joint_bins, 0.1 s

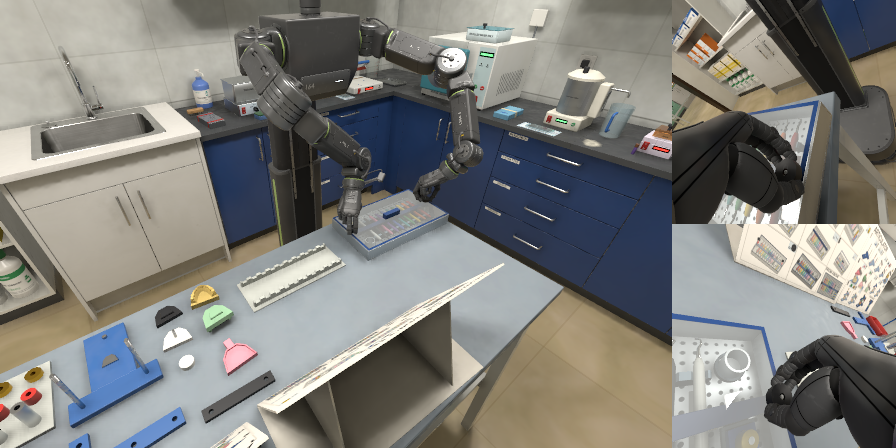R joints 83 19 -133 104 48 -81 155, 444 -137 54, 0 1 -100, 64 -77 -1, 17, tips 13 24 104, 20 52 105, 5 56 105, -9 36 47, -18 35 43. L joints 80 26 -129 64 -37 64 52, 465 165 53, 1 0 -100, 77 64 0, 18, tips 13 -23 104, 20 -53 105, 4 -55 105, -9 -36 47, -18 -35 43. Torso joints 890. Base. Camera 1024 -653 647, -63 49 -60, 61 79 0

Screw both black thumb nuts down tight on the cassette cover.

131 125 124 127 133 130 132 9 128 128 128 128 128 128 128 128 128 128 128 128 128 128 128 128 127 128 128 127 129 127 8 128 128 128 128 128 128 128 128 128 128 128 128 128 128 128 128 128 128 128
